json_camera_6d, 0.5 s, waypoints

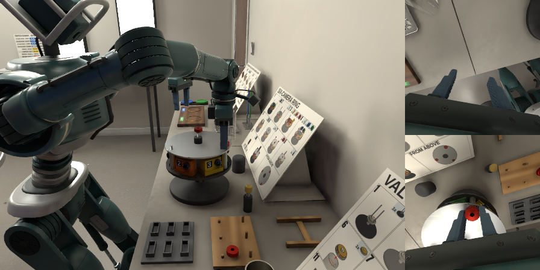R 63 22 804, 3 93 37, -7 37 -92, 27. L -86 -124 1139, 2 93 37, -49 33 -80, 62. Base. Camera 505, -2 -93 -37
{"right": {"position": [0.063, 0.022, 0.804], "rotation": [0.997, 0.002, -0.075, -0.070, 0.373, -0.925], "gripper": 0.027}, "left": {"position": [-0.086, -0.124, 1.139], "rotation": [0.870, 0.163, -0.466, -0.493, 0.333, -0.804], "gripper": 0.062}, "base": [0.000, 0.000, 0.000]}

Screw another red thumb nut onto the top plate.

{"right": {"position": [0.065, 0.024, 0.806], "rotation": [0.365, 0.338, -0.868, -0.931, 0.156, -0.331], "gripper": 0.017}, "left": {"position": [-0.086, -0.124, 1.139], "rotation": [0.870, 0.163, -0.466, -0.493, 0.333, -0.804], "gripper": 0.062}, "base": [0.000, 0.000, 0.000]}
